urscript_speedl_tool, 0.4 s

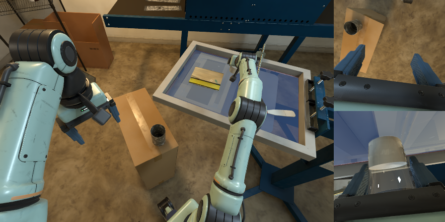R 395 549 736, 25 61 75, -95 0 32, 79. L -184 365 214, 0 100 0, -77 0 -64, 94. Camera 1527, 0 81 59, 100 0 0

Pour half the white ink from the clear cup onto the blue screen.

speedl(in_tool([-0.037, 0.000, -0.028, 0.00, 0.00, 0.00]), a=5) # right
rq_move(57) # right
speedl(in_tool([0.000, 0.000, 0.000, 0.00, 0.00, 0.00]), a=5) # left
rq_move(0) # left
